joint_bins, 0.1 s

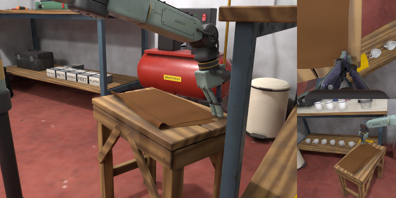R joints 102 76 -100 38 79 -61 -77, 296 -732 500, -5 -25 -97, 31 -93 22, 0. Torso joints 518. Camera -510 -348 808, 94 -18 -30, -19 -98 0

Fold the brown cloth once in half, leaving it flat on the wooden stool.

129 128 128 129 128 128 128 0 128
